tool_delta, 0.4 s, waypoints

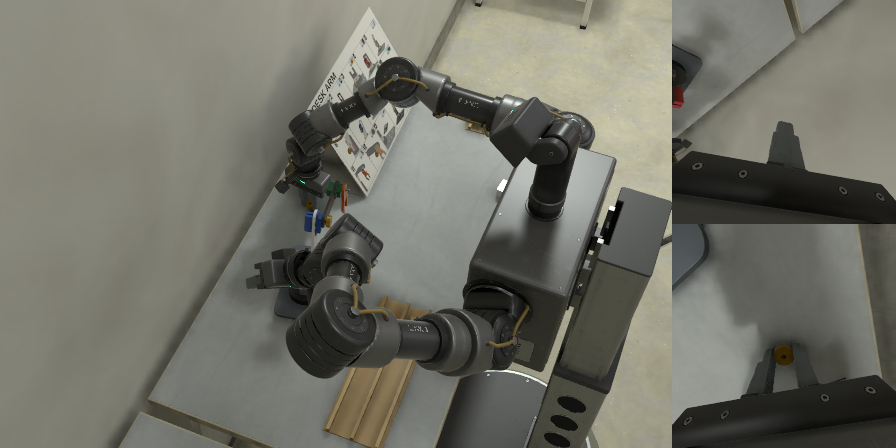R -123 1643 1376, 0 100 0, -84 0 54, 25. L -203 1310 903, -72 64 26, -68 -59 -43, 0. Base. Camera 1657, -3 78 62, 100 3 0

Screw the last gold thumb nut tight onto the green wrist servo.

R505505458485506493476 L500500500500500500501 B500500500
